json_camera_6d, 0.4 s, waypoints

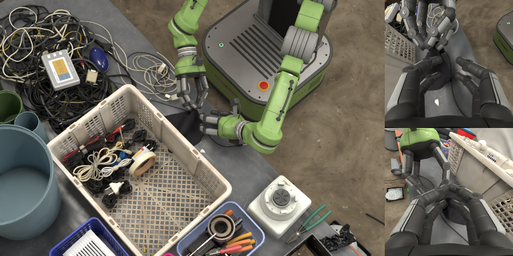R 8 -71 1911, 14 99 -5, -90 11 -43, 0, tips 18 -5 147, 18 5 148, -18 7 149, -18 -7 149. L 52 -27 1927, -61 -21 76, 79 -16 59, 26, tips 18 21 147, 18 -21 147, -18 -21 146, -18 21 146. Camera 1795, 1 -41 -91
{"right": {"position": [0.008, -0.071, 1.911], "rotation": [0.422, -0.110, -0.900, -0.895, 0.106, -0.433], "gripper": 0.000, "thumb": [0.018, -0.005, 0.147], "index": [0.018, 0.005, 0.148], "middle": [-0.018, 0.007, 0.149], "ring": [-0.018, -0.007, 0.149]}, "left": {"position": [0.052, -0.027, 1.927], "rotation": [0.001, -0.964, -0.265, 0.789, -0.162, 0.593], "gripper": 0.026, "thumb": [0.018, 0.021, 0.147], "index": [0.018, -0.021, 0.147], "middle": [-0.018, -0.021, 0.146], "ring": [-0.018, 0.021, 0.146]}}

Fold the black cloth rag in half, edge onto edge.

{"right": {"position": [0.007, -0.070, 1.908], "rotation": [0.421, -0.112, -0.900, -0.895, 0.106, -0.432], "gripper": 0.000, "thumb": [0.018, 0.011, 0.139], "index": [0.018, -0.021, 0.134], "middle": [-0.018, -0.020, 0.135], "ring": [-0.018, 0.021, 0.134]}, "left": {"position": [0.049, -0.029, 1.935], "rotation": [0.006, -0.965, -0.264, 0.789, -0.157, 0.594], "gripper": 0.025, "thumb": [0.018, 0.021, 0.147], "index": [0.018, -0.020, 0.146], "middle": [-0.018, -0.021, 0.146], "ring": [-0.018, 0.020, 0.146]}}
